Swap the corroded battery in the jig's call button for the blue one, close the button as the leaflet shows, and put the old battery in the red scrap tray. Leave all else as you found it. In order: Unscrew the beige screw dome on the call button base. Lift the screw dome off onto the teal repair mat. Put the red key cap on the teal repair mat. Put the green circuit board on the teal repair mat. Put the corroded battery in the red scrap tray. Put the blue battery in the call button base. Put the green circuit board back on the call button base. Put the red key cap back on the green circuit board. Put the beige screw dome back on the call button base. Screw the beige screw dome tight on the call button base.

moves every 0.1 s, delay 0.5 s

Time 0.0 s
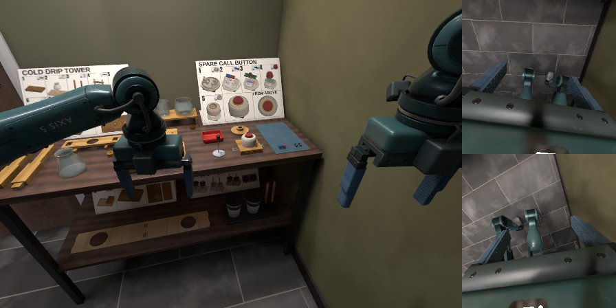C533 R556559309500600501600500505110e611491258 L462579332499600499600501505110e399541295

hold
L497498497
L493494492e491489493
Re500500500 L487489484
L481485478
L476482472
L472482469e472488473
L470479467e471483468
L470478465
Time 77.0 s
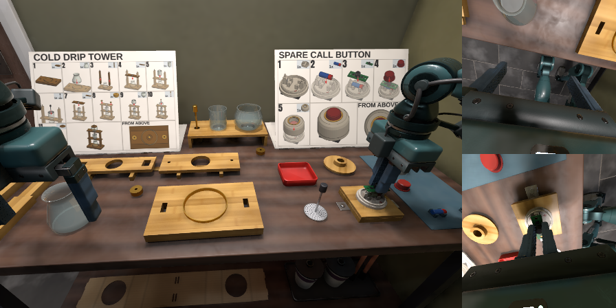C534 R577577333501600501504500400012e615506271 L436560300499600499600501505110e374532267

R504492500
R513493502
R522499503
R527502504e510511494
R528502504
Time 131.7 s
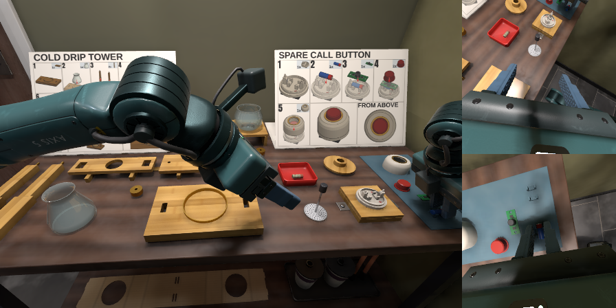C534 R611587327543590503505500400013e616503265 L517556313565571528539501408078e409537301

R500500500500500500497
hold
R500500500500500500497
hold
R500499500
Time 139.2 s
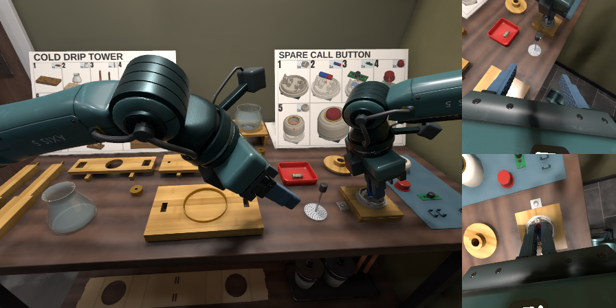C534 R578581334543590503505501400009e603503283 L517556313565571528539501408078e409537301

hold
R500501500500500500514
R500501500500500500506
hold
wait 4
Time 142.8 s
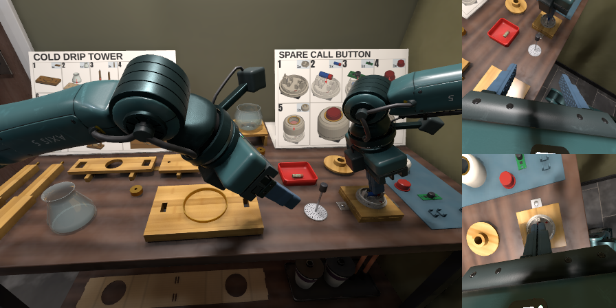C534 R578579334543590503505501400001e603502282 L517556313565571528539501408078e409537301

hold
R500503500
hold
R500504500
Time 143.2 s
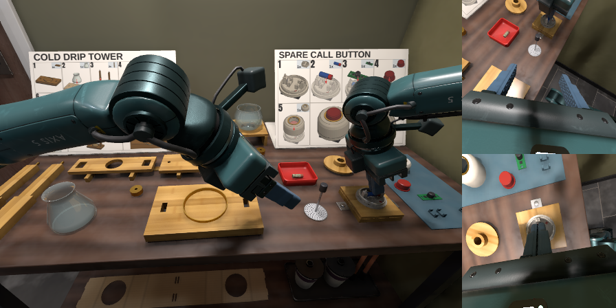C534 R578579334543590503505501400001e603502282 L517556313565571528539501408078e409537301

hold
hold
R500505500
hold
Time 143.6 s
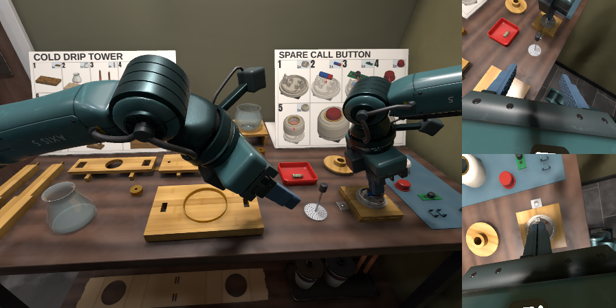C534 R578579334543590503505501400001e603502282 L517556313565571528539501408078e409537301

hold
hold
hold
R500503500
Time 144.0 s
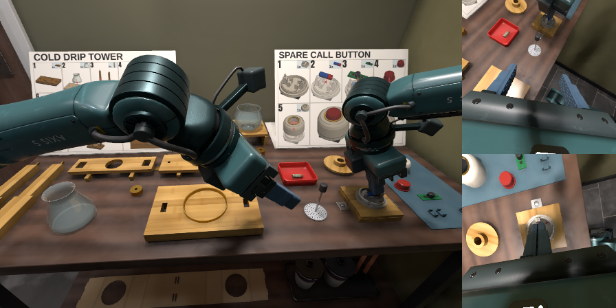C534 R578579334543590503505501400001e603502283 L517556313565571528539501408078e409537301

R500501500
R500498500
R500495500500500501510
R500493500
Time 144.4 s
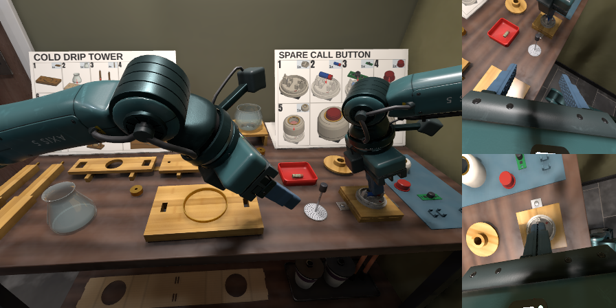C534 R578579334543590503505501400001e603502283 L517556313565571528539501408078e409537301

R500492500500500500510
R501494500
R501496500
R500498500
hold
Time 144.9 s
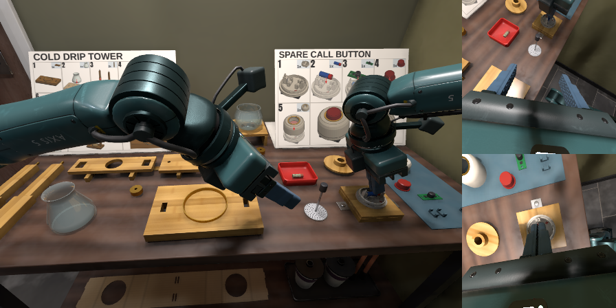C534 R578578334543590503505501400010e603502282 L517556313565571528539501408078e409537301

hold
hold
R506499500500500502505
R512499501499500505500
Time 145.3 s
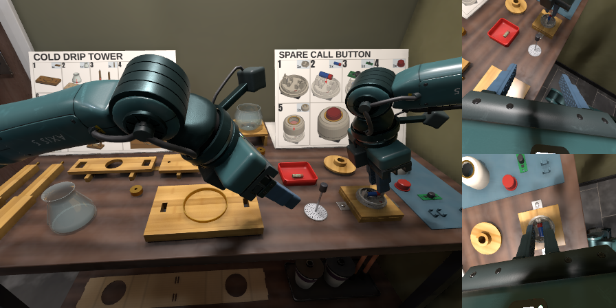C534 R578576334543590503505501400016e603501281 L517556313565571528539501408078e409537301

R520499503499500508500
R525498504500501509503
R528498503500501510500e526517481
R528499503499500511500
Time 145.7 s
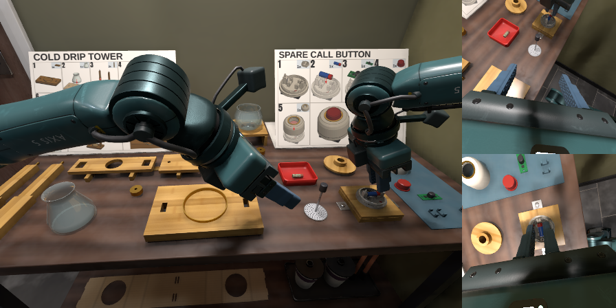C534 R578575334542591503505501400020e604501280 L517556313565571528539501408078e409537301

R527503503499500510500
R527505504500500509500
R527507504500500508500
R528508504500500508500
